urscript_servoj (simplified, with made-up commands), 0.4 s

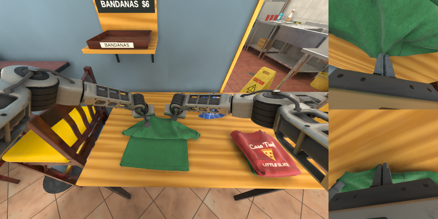R joints 74 17 -102 74 -123 58 -97, 556 -54 48, 39 4 -92, -17 -98 -12, 2. L joints 87 20 -124 79 -111 42 -96, 556 99 49, 39 -7 -92, -11 99 -12, 3. Torso joints 475. Base. Head 0 45. Camera 121 0 550, 71 0 -71, 0 -100 0
right: servoj([1.2894, 0.2897, -1.7873, 1.2925, -2.1503, 1.0140, -1.7015])
right: rq_move(251)
left: servoj([1.5264, 0.3410, -2.1716, 1.3792, -1.9407, 0.7326, -1.6808])
left: rq_move(249)
set_torso([0.475])
set_base([0.000, 0.000, 0.0000])
set_head([-0.0007, 0.7860])

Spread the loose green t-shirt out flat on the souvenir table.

right: servoj([1.2850, 0.2550, -1.7791, 1.1770, -2.1489, 0.9467, -1.7740])
right: rq_move(255)
left: servoj([1.4996, 0.3059, -2.1578, 1.2643, -1.9226, 0.6883, -1.7555])
left: rq_move(252)
set_base([0.000, 0.000, -0.0003])
